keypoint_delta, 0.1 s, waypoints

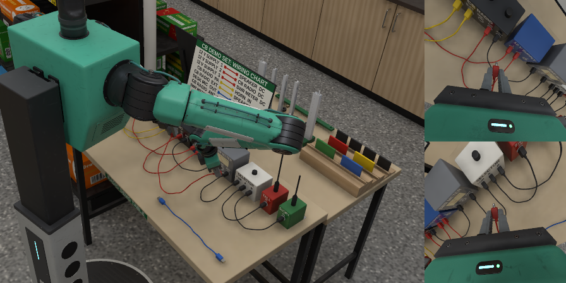R 100 1190 1385, 31 93 19, 21 13 -97, 14. L -78 1186 1606, 25 93 26, 91 -13 -39, 14. Base. Camera 1335, 4 60 80, 100 -7 0

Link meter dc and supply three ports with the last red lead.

R511542548480501508483499538 L546542502503500483533497479 B500500500
